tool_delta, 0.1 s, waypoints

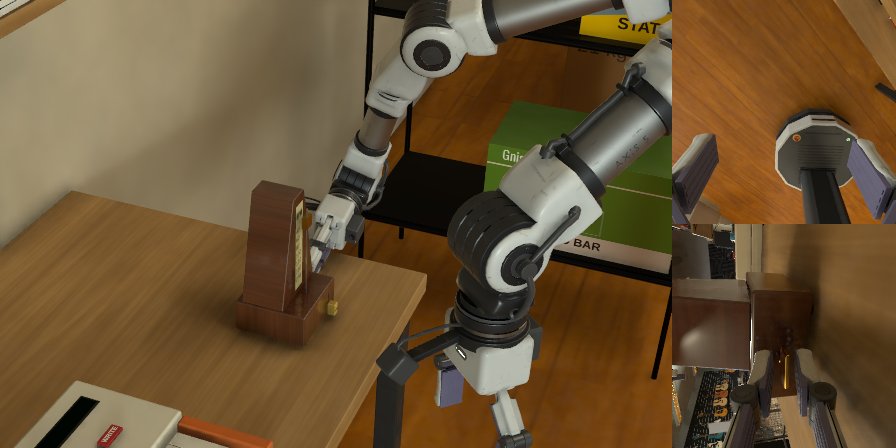R -18 973 1434, -36 22 -91, -3 97 25, 17. L 149 717 783, 0 100 0, -40 0 92, 96. Camera 1766, 1 53 85, 100 -2 0

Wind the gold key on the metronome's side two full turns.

R499500501500500523493 L500499500500500500500
